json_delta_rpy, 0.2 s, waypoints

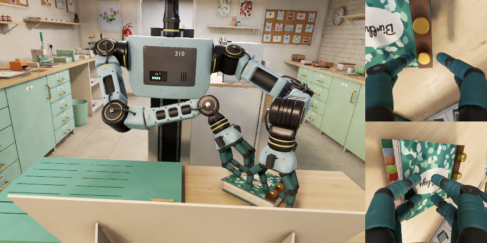R 390 247 59, 39 51 -77, 47 61 64, 14, tips 19 -15 131, 19 15 131, -19 15 131, -19 -15 131. L 511 290 57, 0 0 -100, 73 68 0, 31, tips 19 23 131, 19 -25 132, -19 -56 131, -19 56 131. Base. Camera 1062 40 441, -94 2 -33, 0 100 4

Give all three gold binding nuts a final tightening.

{"right": {"position": {"x": 1.6, "y": 0.0, "z": -10.8}, "rotation": {"roll": -0.3, "pitch": 0.2, "yaw": 0.0}, "grip": 0.25, "thumb": {"thumb_x": 0.0, "thumb_y": -15.1, "thumb_z": 3.7}, "index": {"index_x": 0.0, "index_y": -0.5, "index_z": -0.1}, "middle": {"middle_x": 0.0, "middle_y": -0.9, "middle_z": -0.1}, "ring": {"ring_x": 0.0, "ring_y": -17.7, "ring_z": 4.0}}, "left": {"position": {"x": -9.9, "y": 10.9, "z": 2.4}, "rotation": {"roll": 0.0, "pitch": 0.0, "yaw": 6.1}, "grip": 0.27, "thumb": {"thumb_x": 0.0, "thumb_y": 0.3, "thumb_z": -0.2}, "index": {"index_x": 0.0, "index_y": 0.8, "index_z": -0.9}, "middle": {"middle_x": 0.0, "middle_y": -0.5, "middle_z": -0.1}, "ring": {"ring_x": 0.0, "ring_y": 1.1, "ring_z": 0.0}}, "base": {"forward": -0.3, "left": 0.6, "turn_left": 0.0}}
